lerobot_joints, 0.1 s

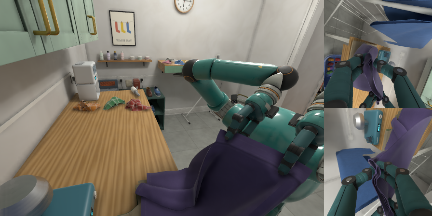R joints 157 40 -66 113 82 -105 -81, 415 59 1197, 81 8 -58, -58 -6 -81, 0, tips 0 -11 145, 12 4 147, -12 4 146. L joints 151 79 -56 135 -83 110 92, 397 178 1192, 78 7 -62, 61 6 79, 0, tips 0 -7 141, 12 -22 146, -12 -22 145. Torso joints 372. Base. Camera 728 252 1433, -42 -79 -44, -89 45 3
{"right_j1.pos": 156.7, "right_j2.pos": 39.9, "right_j3.pos": -65.7, "right_j4.pos": 112.9, "right_j5.pos": 82.3, "right_j6.pos": -105.0, "right_j7.pos": -81.0, "right_grip.pos": 0, "right_thumb_x.pos": 0.0, "right_thumb_y.pos": -10.8, "right_thumb_z.pos": 145.4, "right_index_x.pos": 11.5, "right_index_y.pos": 3.8, "right_index_z.pos": 146.8, "right_middle_x.pos": -11.5, "right_middle_y.pos": 3.5, "right_middle_z.pos": 146.0, "left_j1.pos": 150.6, "left_j2.pos": 79.2, "left_j3.pos": -55.6, "left_j4.pos": 135.3, "left_j5.pos": -83.0, "left_j6.pos": 109.7, "left_j7.pos": 92.4, "left_grip.pos": 0, "left_thumb_x.pos": 0.0, "left_thumb_y.pos": -6.5, "left_thumb_z.pos": 140.9, "left_index_x.pos": 11.5, "left_index_y.pos": -21.6, "left_index_z.pos": 145.9, "left_middle_x.pos": -11.5, "left_middle_y.pos": -21.6, "left_middle_z.pos": 145.5, "t1.pos": 371.6, "forward.pos": 0.0, "left.pos": 0.0, "turn_left.pos": 0.0}

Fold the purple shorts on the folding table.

{"right_j1.pos": 157.2, "right_j2.pos": 39.4, "right_j3.pos": -66.2, "right_j4.pos": 112.6, "right_j5.pos": 82.1, "right_j6.pos": -105.7, "right_j7.pos": -80.2, "right_grip.pos": 0, "right_thumb_x.pos": 0.0, "right_thumb_y.pos": 17.2, "right_thumb_z.pos": 128.8, "right_index_x.pos": 11.5, "right_index_y.pos": -18.5, "right_index_z.pos": 133.7, "right_middle_x.pos": -11.5, "right_middle_y.pos": -16.6, "right_middle_z.pos": 134.2, "left_j1.pos": 150.4, "left_j2.pos": 79.2, "left_j3.pos": -55.6, "left_j4.pos": 135.3, "left_j5.pos": -83.6, "left_j6.pos": 109.5, "left_j7.pos": 91.6, "left_grip.pos": 0, "left_thumb_x.pos": 0.0, "left_thumb_y.pos": -23.9, "left_thumb_z.pos": 128.3, "left_index_x.pos": 11.5, "left_index_y.pos": -1.8, "left_index_z.pos": 138.7, "left_middle_x.pos": -11.5, "left_middle_y.pos": -3.6, "left_middle_z.pos": 139.1, "t1.pos": 371.6, "forward.pos": 0.1, "left.pos": 0.0, "turn_left.pos": 0.0}
